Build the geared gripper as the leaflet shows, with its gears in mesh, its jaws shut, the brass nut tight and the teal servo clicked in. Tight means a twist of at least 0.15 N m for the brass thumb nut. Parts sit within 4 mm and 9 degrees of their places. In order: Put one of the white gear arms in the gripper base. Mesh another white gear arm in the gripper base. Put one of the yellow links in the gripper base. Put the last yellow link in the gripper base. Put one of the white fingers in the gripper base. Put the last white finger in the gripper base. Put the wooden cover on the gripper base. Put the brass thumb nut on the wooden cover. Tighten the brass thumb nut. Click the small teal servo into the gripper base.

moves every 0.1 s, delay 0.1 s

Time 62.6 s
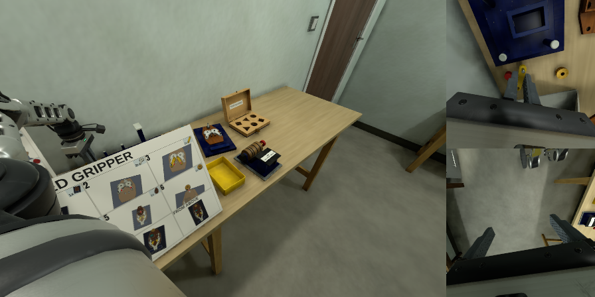C542 R598519242500600500418500557110e611498179 L371624369500600500519500402012e399536311 E534542

L516499464e474481463
Re500499499 L520500458e478481460
L523500456
L523500456
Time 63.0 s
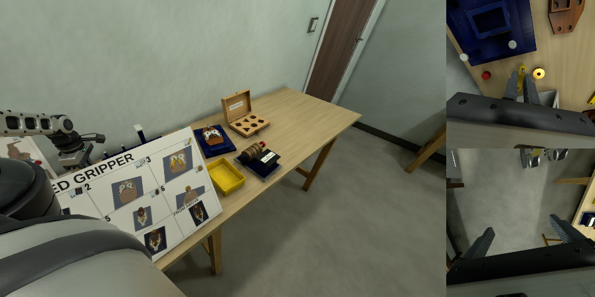C541 R598521242500600500418500557110e611499179 L378626354500600500519500402012e388529295 E534542

L521503460
L517507468
L510511480
L505513490
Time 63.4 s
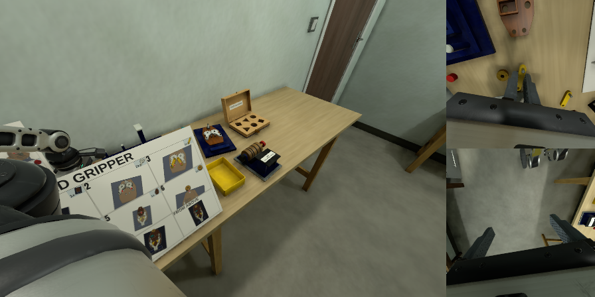C542 R598520242500600500418500557110e611498179 L386626337500600500519500402012e384523284 E534542

L501509496
L500503499
hold
hold
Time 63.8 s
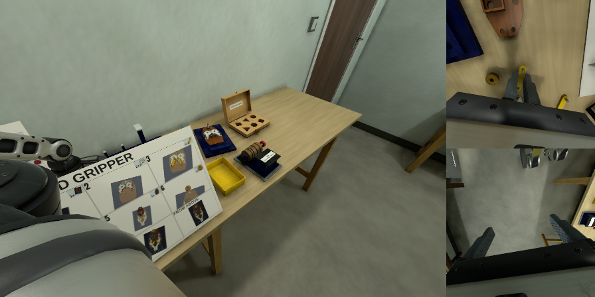C542 R598520242500600500418500557110e611498179 L387630335500600500519500402012e385523285 E534542

L500504500
L500508500
L500507500
L500505500500500500518
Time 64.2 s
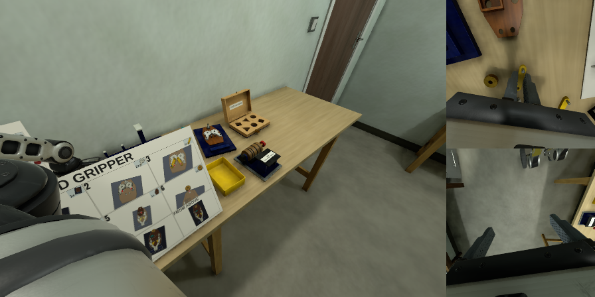C542 R598520242500600500418500557110e611498179 L387632335500600500519500402012e385524286 E534542

hold
L500501500
hold
L500499500
L500494500
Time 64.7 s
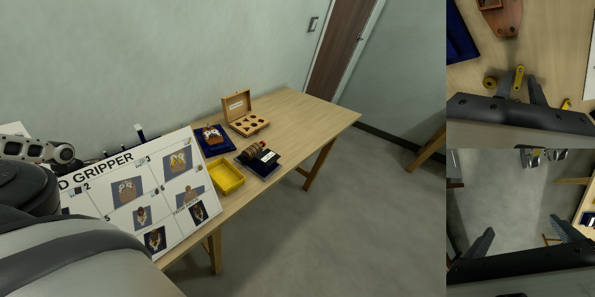C542 R598520242500600500418500557110e611498179 L387633335500600500519500402030e385524287 E534542

L499488500
L500484500
L500483499
L500489500
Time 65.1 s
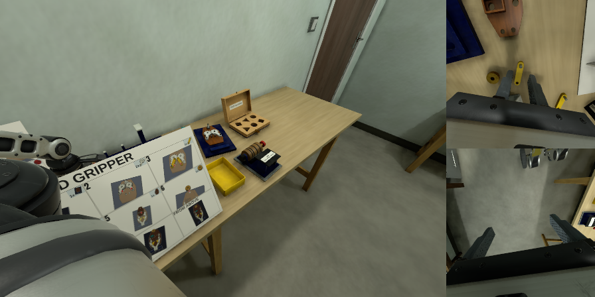C542 R598520242500600500418500557110e611498179 L387628335500600500519500402030e384522284 E534542

hold
hold
hold
L501500500500519500500
L501500500500538500500e499504497
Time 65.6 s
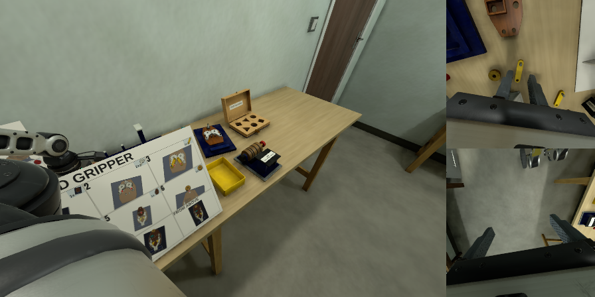C542 R598520242500600500418500557110e611498179 L387626335500600500519500402030e384521282 E534542

L501500500500545500500e499504496
L501500500500546500500e499503497
L501500500500546500500
L501501500500546500500
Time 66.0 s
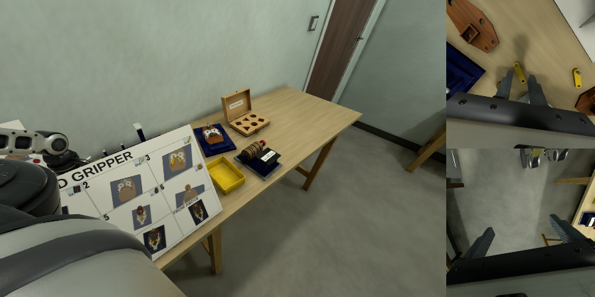C542 R598519242500600500418500557110e611498179 L388625335500600500458500409030e384521281 E534542

L501501500500546500500
L501500500500546500500
L501499500500546500500e499503497
L501500500500546500500e499504498
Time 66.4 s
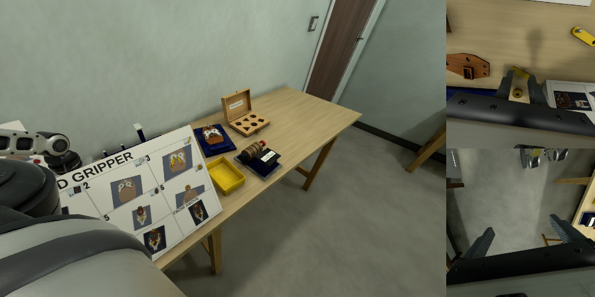C542 R598520242500600500418500557110e611498179 L388625334500600500409500458030e384522281 E534542

L501500500500546500500e499503499
L501500500500546500500e499502498
L501500501500546500500
L501500500500546500500
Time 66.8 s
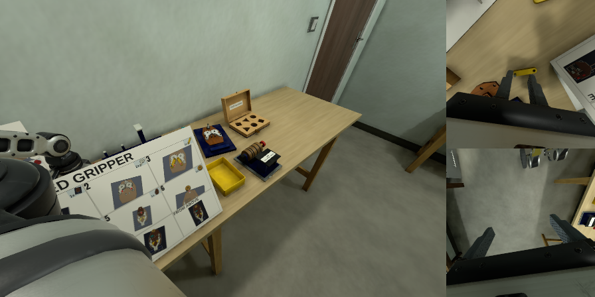C542 R598520242500600500418500557110e611498179 L389626334500600500404500526030e383524280 E534542

L501500500500546500500
L501500500500545500500
L501500500500545500500
L501500500500543500500e499503497
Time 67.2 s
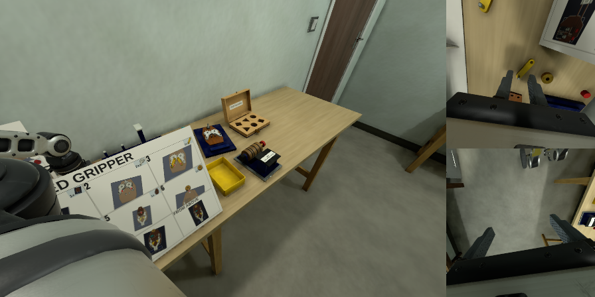C542 R598520242500600500418500557110e611498179 L389626334500600500443500582030e383524280 E534542

L500500500500527500500
L500500500
hold
L500500500500500500500
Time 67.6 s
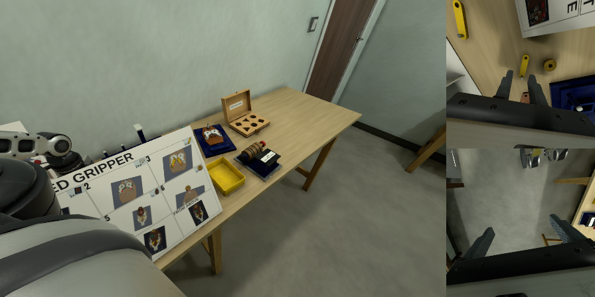C542 R598520242500600500418500557110e611498179 L389626334500600500480500598030e383525279 E534542

hold
hold
L500505503500498501500
L500509505500496501500
L500513504500497500500
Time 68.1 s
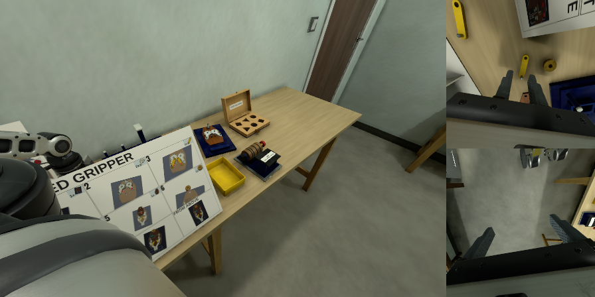C542 R598520242500600500418500557110e611498179 L389627335499600500479500598030e383525280 E534542

L500514501
L500512500
L500509500
L500505500
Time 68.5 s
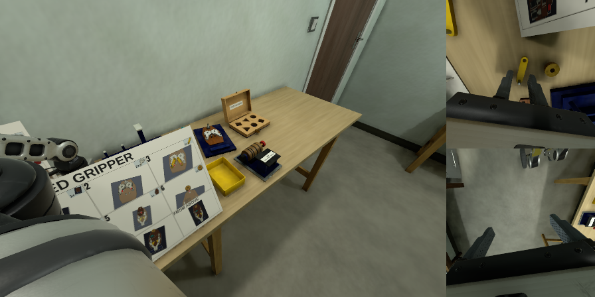C542 R598520242500600500418500557110e611498179 L389632336499600500477500597030e384527285 E534542

hold
hold
L500500500500500500470
hold
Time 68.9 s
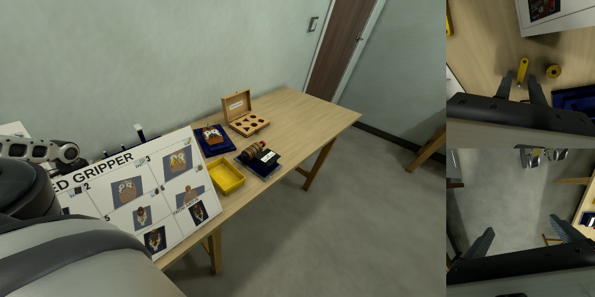C542 R598520242500600500418500557110e611498179 L389633336499600500477500597030e384527285 E534542

hold
hold
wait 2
L500490500
L500479500
